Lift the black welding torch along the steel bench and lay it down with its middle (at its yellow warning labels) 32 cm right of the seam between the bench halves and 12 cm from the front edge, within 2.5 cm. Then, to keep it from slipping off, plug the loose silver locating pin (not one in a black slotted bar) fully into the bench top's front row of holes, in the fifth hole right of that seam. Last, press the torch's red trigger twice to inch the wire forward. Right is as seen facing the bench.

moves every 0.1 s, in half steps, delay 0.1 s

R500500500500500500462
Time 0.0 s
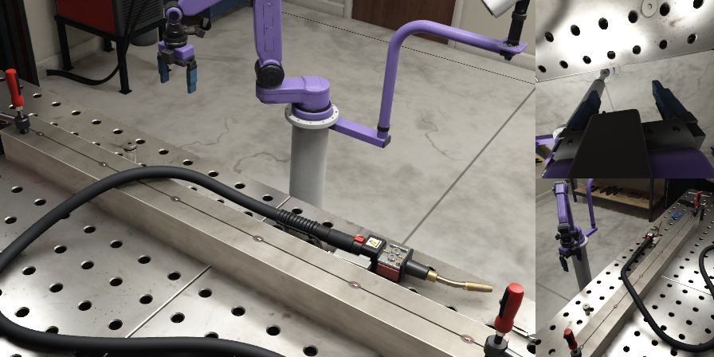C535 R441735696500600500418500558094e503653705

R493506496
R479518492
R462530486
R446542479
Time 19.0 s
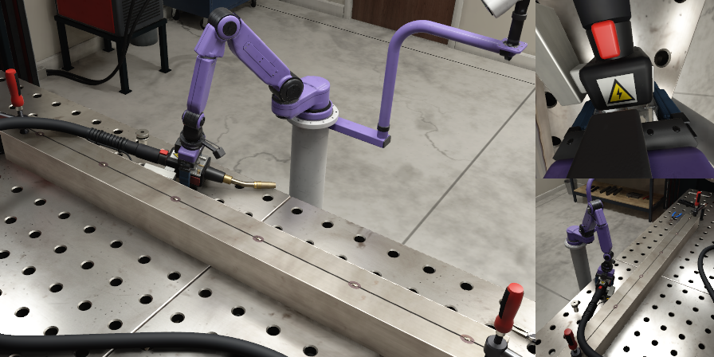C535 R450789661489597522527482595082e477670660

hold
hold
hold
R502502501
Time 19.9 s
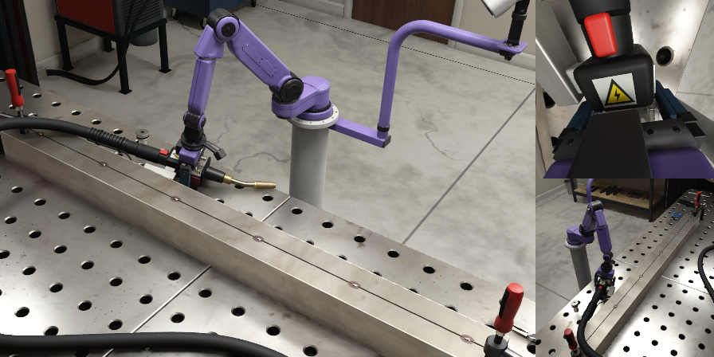C535 R451790661490597520528484595094e476671660

R508438488497500497500
R506422485497500497500
R501412488497500497500
R492414498495500497462
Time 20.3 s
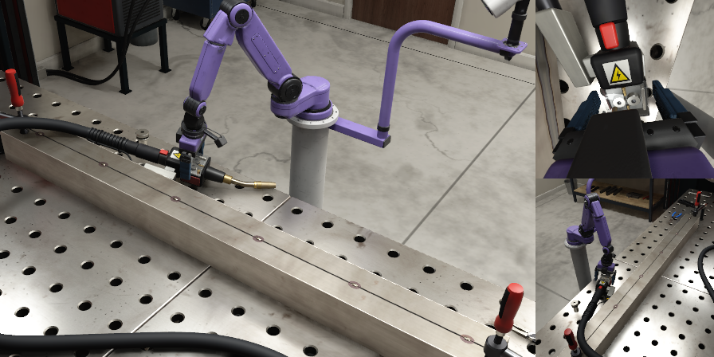C535 R452777658491598518528485595094e486663665

R468440527493500496500
R442472553493498496500
R432492567493498496500
R432500569493500496500
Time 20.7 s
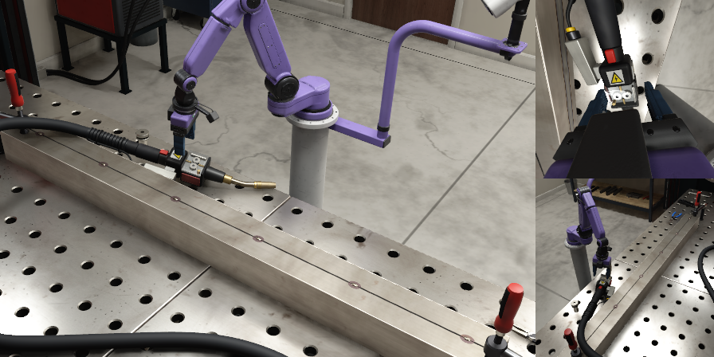C535 R445764663493599513526489596056e491658675

R431502571493500496500
R430502568493500496500
R432502567493500496500
R434502567495500497500
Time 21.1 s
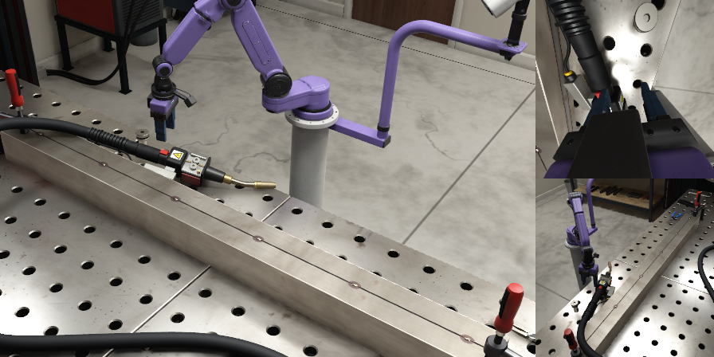C535 R430764679497600507526494596056e479660685

R440502560494500498500
R447502552494500498500
R457502542496500499500
R466502534496500499500
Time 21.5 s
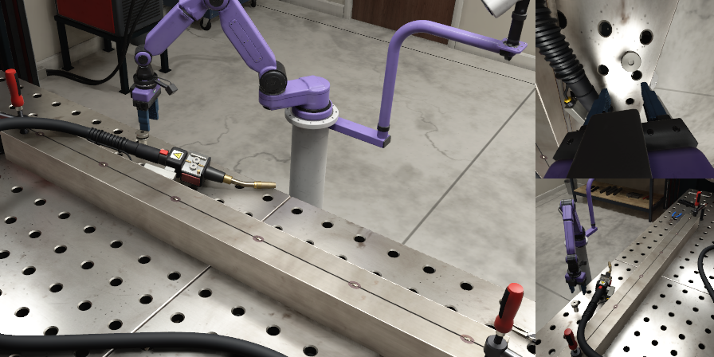C535 R416764692499600502526498597056e469665694

R475500524
R486500515
R492500506500500500500
hold
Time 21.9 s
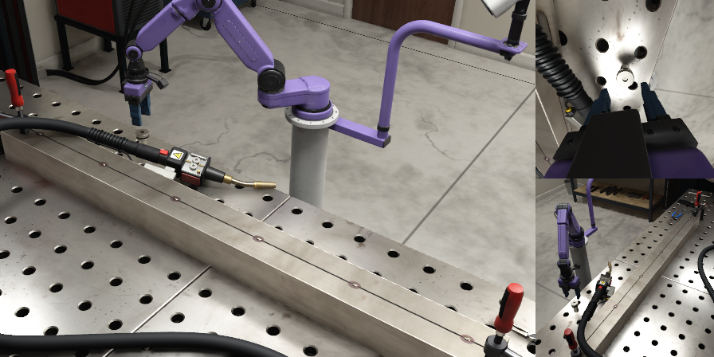C535 R411764698500600500526500597056e465667698

R500500500
hold
R500504500
R500518500
R500534500
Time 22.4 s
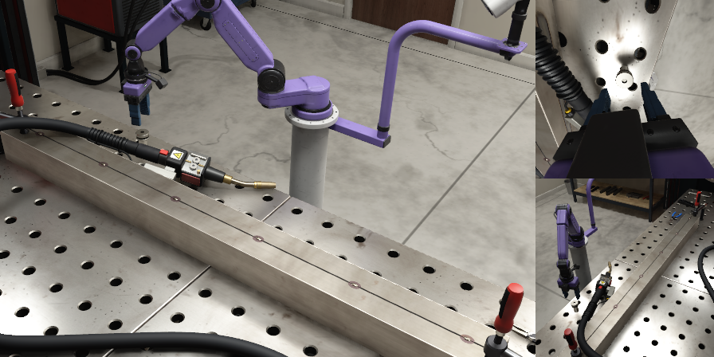C535 R410765698500600500526500597056e464667698

R500544500
R500550500
R500544500
R498536499
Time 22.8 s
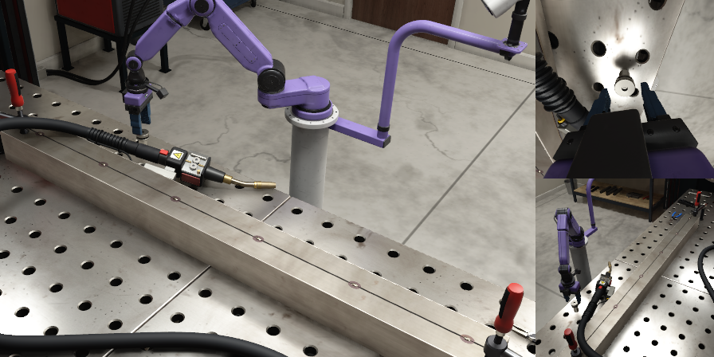C535 R410774698500600500526500597056e460671698

R498526499
R500516500
R500508500
hold
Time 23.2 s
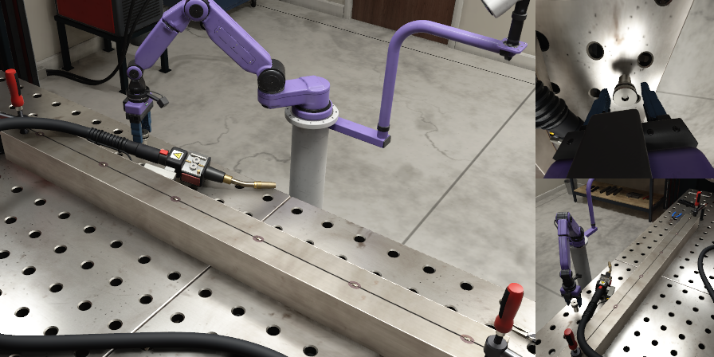C535 R410780698500600500526500597056e457674698

hold
R500500500500500500460
R500500500500500500460
R500500500500500500460
hold
R500500500500500500460
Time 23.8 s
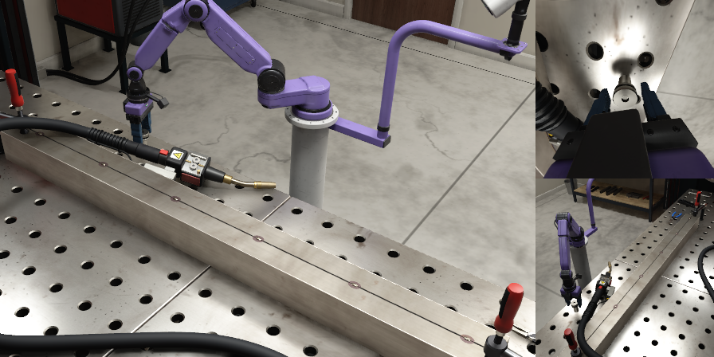C535 R410781698500600500526500597045e456674698

R500500500500500500490
R500500500500500500490
R500500500500500500490
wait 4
R502482501
R510468501498500501500
R528470503489500503500
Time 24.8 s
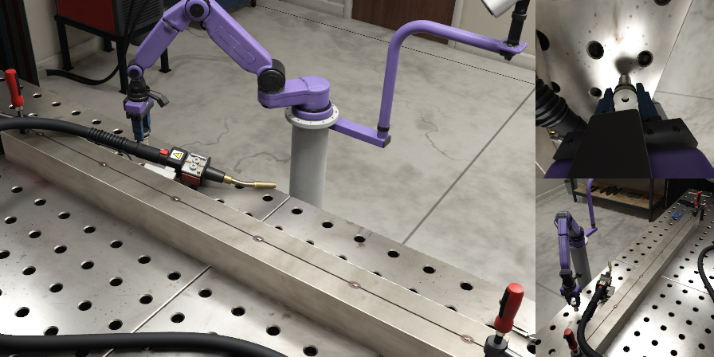C535 R411778698500600500526500597041e457674698

R548480505482500504500
R555488504482500505500
R550496505484500504500
R538506504487500503500
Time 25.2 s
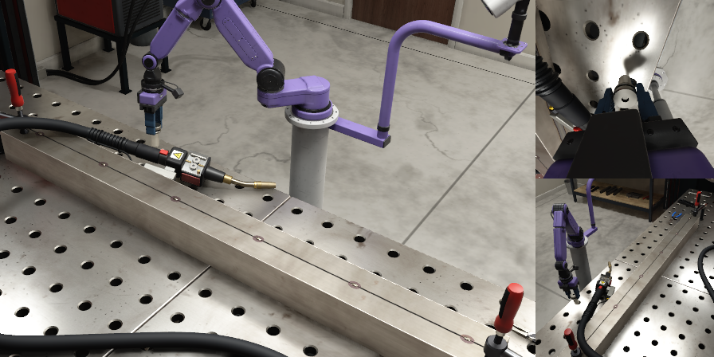C535 R421775699496599488525513596041e465667702

R526514503491500502500
R514516502496500501500
R506512500498500499500
R502506501
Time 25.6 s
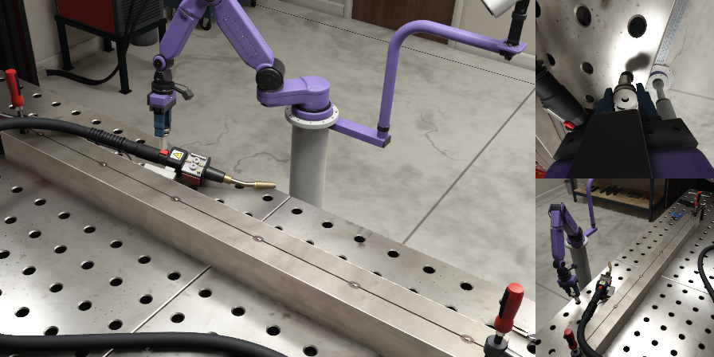C535 R426778700495598482525519595041e466666705

hold
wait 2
R499500498
R499504498
R499506498498500499500
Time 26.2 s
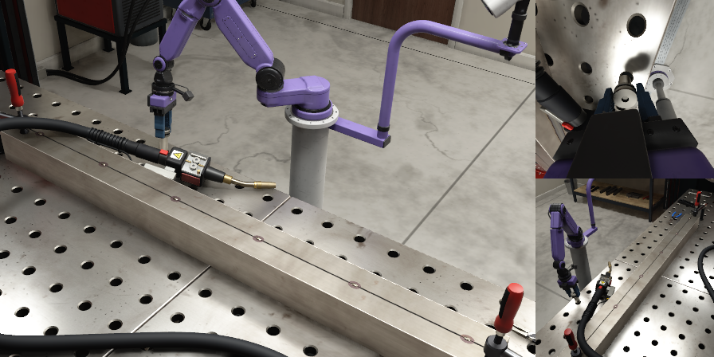C535 R426779700495598482525519595041e465666706

R501508498
R501506502
R501502504
R502502507
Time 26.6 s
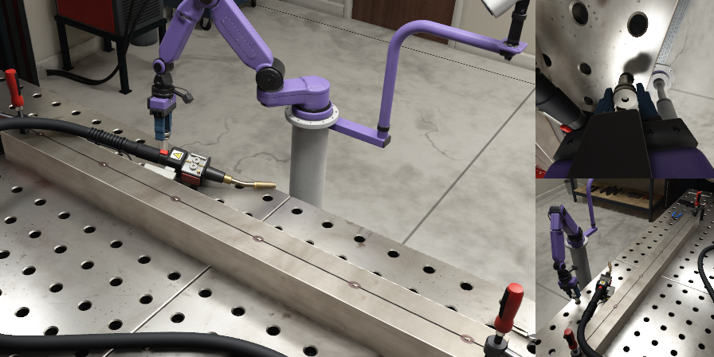C535 R426781699495598481525519595041e464667706

R502502507
R503504505504500499500
R502502499509500496500
R501502496514502495500
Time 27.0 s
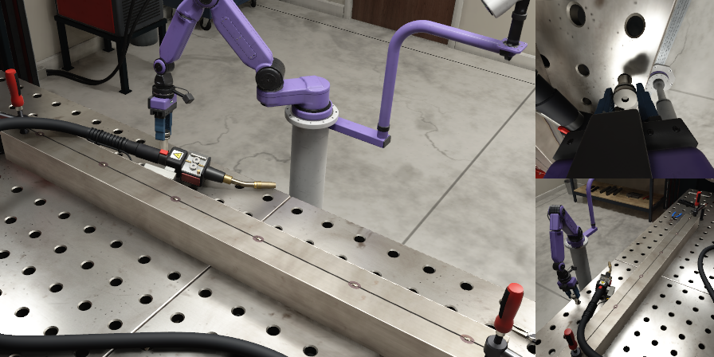C535 R426781700495598482525519595041e464668706

R501504496516500496500
R499504496514500495500
R499504496512500495500
R500504494511500497500
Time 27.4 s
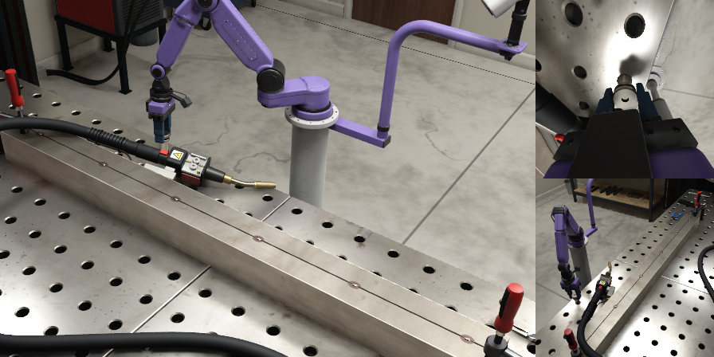C535 R426782699498600492526508596041e463668701

R500504494511500499500
R499506496507500498500
R499506496
R499508498
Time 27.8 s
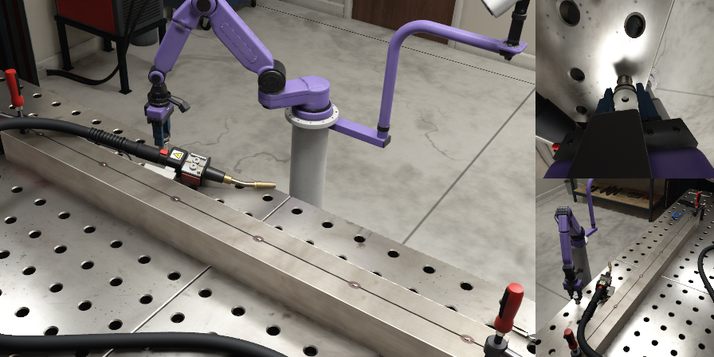C535 R425784698500600500527500596041e462670698

R501510498
R501510498
R501508498
R501508498
